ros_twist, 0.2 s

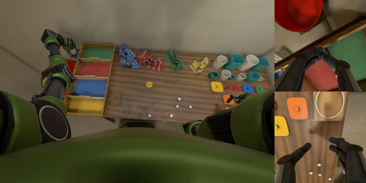R 259 -609 127, 0 0 -100, -100 -2 0, 45, tips 0 -32 146, 12 30 147, -12 30 147. L 693 503 95, -1 5 -100, 78 -63 -4, 0, tips 0 2 143, 12 -1 145, -12 -1 145. Base. Head 0 69. Camera 90 0 836, 36 0 -93, 0 -100 0

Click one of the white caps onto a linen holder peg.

right_twist: {linear: {x: 0.000, y: 0.000, z: 0.000}, angular: {x: 0.00, y: 0.00, z: 0.00}}
right_gripper: {position: 0.045}
right_thumb: {thumb_x: 0.000, thumb_y: 0.000, thumb_z: 0.000}
right_index: {index_x: 0.000, index_y: 0.000, index_z: 0.000}
right_middle: {middle_x: 0.000, middle_y: 0.000, middle_z: 0.000}
left_twist: {linear: {x: 0.000, y: 0.003, z: -0.030}, angular: {x: 0.00, y: 0.00, z: 0.00}}
left_gripper: {position: 0.000}
left_thumb: {thumb_x: 0.000, thumb_y: 0.000, thumb_z: 0.000}
left_index: {index_x: 0.000, index_y: 0.000, index_z: 0.000}
left_middle: {middle_x: 0.000, middle_y: 0.000, middle_z: 0.000}
cmd_vel: {linear: {x: 0.000, y: 0.000}, angular: {z: 0.00}}
head: {pan: 0.00, tilt: 0.00}
